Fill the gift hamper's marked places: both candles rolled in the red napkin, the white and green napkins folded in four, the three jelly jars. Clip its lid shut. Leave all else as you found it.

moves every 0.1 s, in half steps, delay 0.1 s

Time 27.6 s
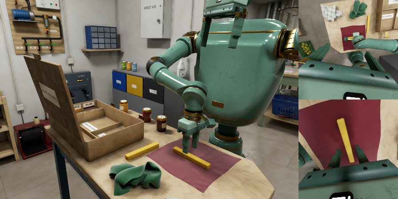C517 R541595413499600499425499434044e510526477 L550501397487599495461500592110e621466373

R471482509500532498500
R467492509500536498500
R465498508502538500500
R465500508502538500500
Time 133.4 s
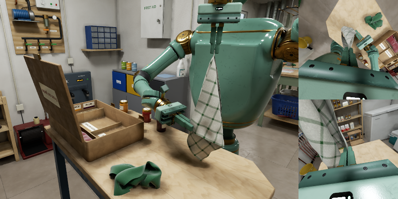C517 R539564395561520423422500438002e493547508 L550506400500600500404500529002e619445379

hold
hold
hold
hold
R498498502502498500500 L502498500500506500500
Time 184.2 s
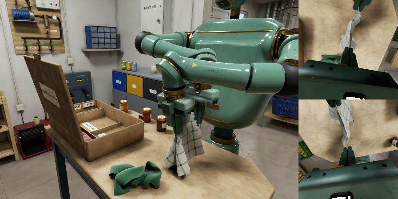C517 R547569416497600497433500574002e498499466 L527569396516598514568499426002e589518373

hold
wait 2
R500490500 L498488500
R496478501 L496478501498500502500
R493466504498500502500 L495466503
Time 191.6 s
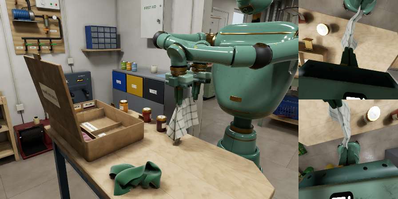C517 R555564467493600494433500574002e518497529 L534564448507600506568499426002e602510437

R497532507505500495500 L496532509502498500500
R498534502 L499532504
R502534500 L500534500
R504534499500500500500 L502532498
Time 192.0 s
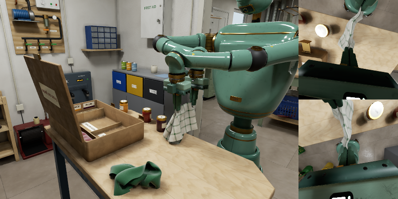C517 R554571468496600496433500574002e518502529 L533571449508599507568500427002e601513440

R503534497 L503532495
R505530495 L505530495
R509524494 L506526492500500500500
R510520492500500502500 L512520491
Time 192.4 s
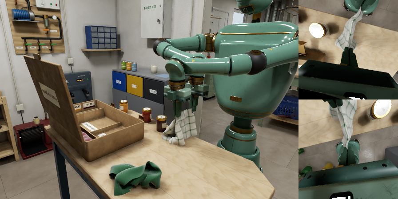C517 R555577467496600496433500574002e519505528 L534577448508599507568500427002e602516440

R515516484502500502500 L517516484502500502500
R520514479502500502500 L520514479
R523512474 L525514474502500502500
R527512473500500502500 L526512472502500502500
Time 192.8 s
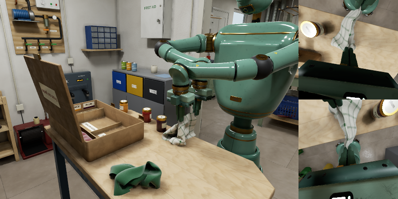C517 R558581464495600498433498574002e521508523 L537580444507599508568501427002e605519434

R526512472502500502500 L526512472502500502500
R526514472502500502500 L526514472502500502500
R527516473502500502500 L527514473502500502500e526510461
R525516474501500504500 L525514474502500502500
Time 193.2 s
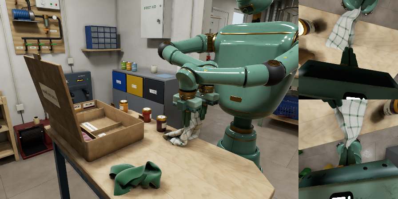C517 R563584458494600500433496574002e525509515 L543583438505599509568503427002e611523426

R525516474501500504500 L525516474503500503500
R525516474503500503500 L525516474505500503500
R525516474 L527516473
R525516474503500503500 L525518476502500502500
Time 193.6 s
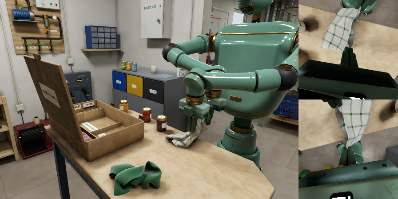C517 R569587452491600502433493574002e530511507 L548587433503599512568506427002e617526418

R525518474e530520469 L525518476503500503500
R525516474503500503500 L525516474505500503500
R525516474503500503500 L524516472505500503500
R525516474503500503500 L525518474503500503500
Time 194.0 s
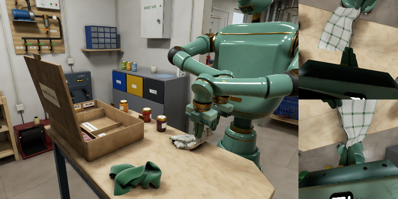C517 R574591446489599504433490574002e537515500 L553590427502599514568509427002e624529413

R525518474503500503500 L525518474503500503500
R523518476503500503500 L525518476505500505500
R523518476503498505500 L525520476505500505500
R525518476503498505500 L523518474505500505500
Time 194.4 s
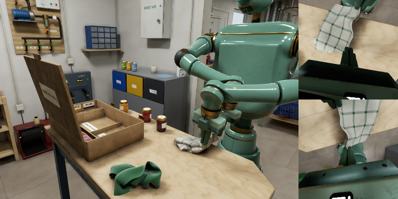C517 R579595441487599507433486573002e545517494 L558595422498599517568514427002e630533409

R525518476505500505500 L525518474505500503500
R523518476 L523518476505500503500
R521516477503500503500 L522518479503500503500
R518514480503500503500 L518516480503500503500
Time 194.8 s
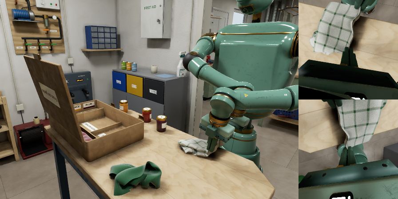C517 R584599436484598510434482573002e554520488 L563599417496598520567518428002e637536406

R515512484503500503500 L513512485503500503500
R510508490 L512508489
L505504495
R502500500 L502500498
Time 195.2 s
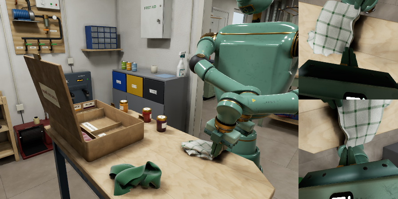C517 R586601433482598512434479572002e561523485 L566601414494597522567520428002e641537405

hold
hold
R503500497500500502514 L503502497500500502515
R507500494 L505504495502500502514
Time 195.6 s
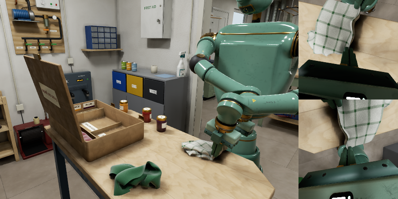C517 R586601433482598511434480572002e562523485 L566601413494597522567520428007e641537404

R508500492 L508504492
R508500492500500500504 L510504492500500500504
R510500490 L510502492
R513500487 L512500489
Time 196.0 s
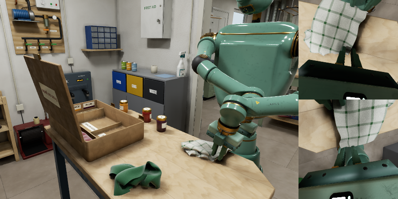C517 R588602431482598512434479572020e566523483 L568602411493597522567521428020e643538404

R515498486 L515498486
R517496486500498500504 L517496484500500500504
R517490484e526516498 L515490484
R513484487e520530506 L513484487
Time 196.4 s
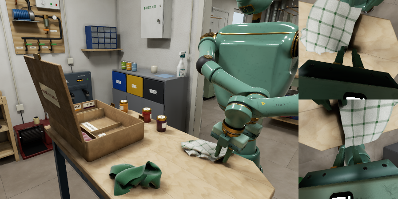C517 R591601428482598512434479572024e569524482 L571602408493597522567521428024e646538402

R504484499496496499500e492524510 L512482491498494498500
R496484511494488499504 L513482493494486499503
R492480520489480498500 L516478490491480498500
R494474526487476497503 L523472491489474496500
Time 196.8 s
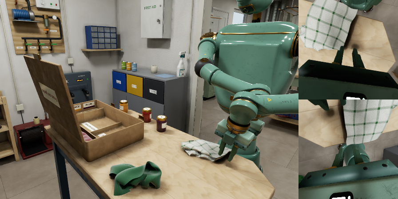C517 R592598428482598508429481568028e568528484 L573598406492598519571519432027e649536400

R492470530485472495500 L526468488487470497500
R491470535485468495500 L528464486485466497504
R489474535487466497500 L529464485485466497500
R489480531490466502503 L529464485485466497500
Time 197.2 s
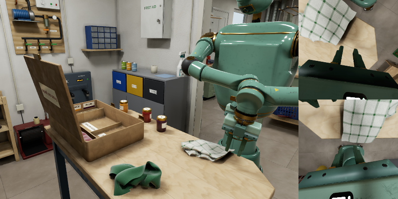C517 R590592434485599493416491553031e553526491 L579591403491599507585511449031e655532396

R488490527494468510500 L530468489485466497500
R485498524495468515500 L529474493487466497503
R482502522496468519500 L523484503493466506500
R482504520498468519500 L520494516500470516500
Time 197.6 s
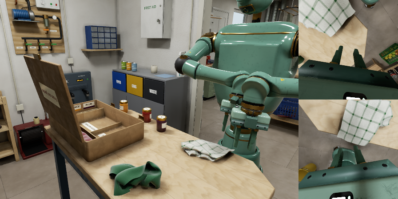C517 R587590439480597483406486532034e546526496 L585585401492600495595506471034e660527392

R484506518498468519500 L518502525503472524500
R484506518496468519505 L518508527506472525500
R484504520496468519500 L517510529506470525500
R484504520498468519500 L517510529505470523503
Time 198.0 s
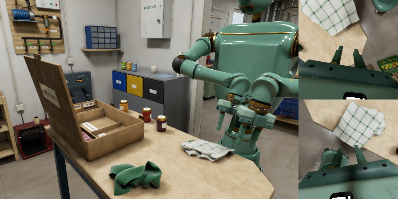C517 R583591443472593475404474510039e543525499 L589586406477597494597523492034e670529392

R484504520498468519500 L517508529505472523500
R484504520496468519500 L518508527503472524500
R484504520496468519500 L518508527504472526500
R486504520496468519500 L516508527504470526500
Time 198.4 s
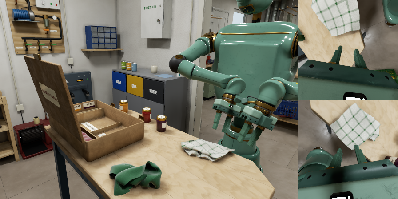C517 R580592447466588466409460488039e539525502 L592588412462592490591539513037e680533394

R484502520496468519500 L516508527503470524500
R484504520496468519500 L519508529505472523505
R485504518496468519500 L519506529506472525500
R487504517496468519500 L518508527504472526500
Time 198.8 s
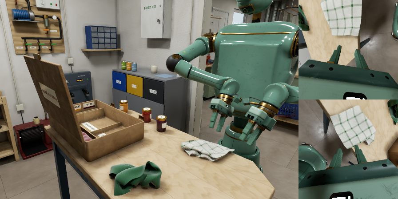C517 R577593451464582455420448469039e536525506 L596590418449584483578554533042e689537397

R488504519496468519500 L516510527503472524500
R486506520498470519504 L515514529503472524500
R486508520498472517500 L507520533502478518500
R488512519497474515500 L502528534501486512503e500536529
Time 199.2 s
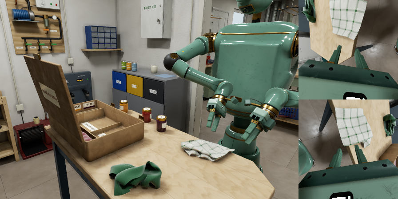C517 R574594455465575445437437454043e533523509 L599592424439575474559565548042e696544404

R487518517498484509497 L495536532
R487524513 L492536528500498502495
R492518508e496516517 L494522518
Re498512511
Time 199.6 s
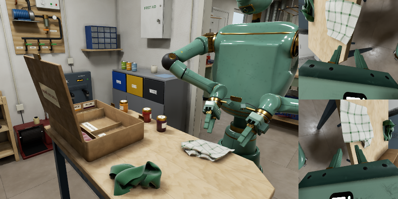C517 R571598458466573440445433449040e530523512 L597599430437573471554567551040e695551409

L502500502
hold
hold
hold
R503502495498500502505 L502500498
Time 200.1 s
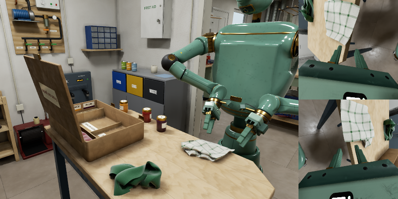C517 R571598458466573441445433449040e530525514 L597599430437573471554567551040e694552410

R506504490495500505504 L503500495
R509508484494500508500 L507498494
R510512481492500508503 L509498494
R511514477492500508500 L510498492
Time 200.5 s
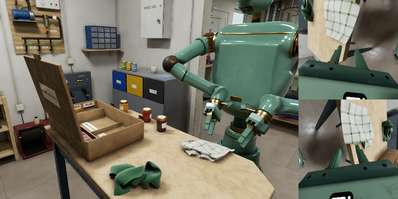C517 R572599456464570439447430451044e532527512 L598599429437573471554567551040e695551409

R515514474490500510503 L510500492
R514512472490500510500 L510500492
R515512474488500511503 L510500492
R513512477490500510500 L506498492
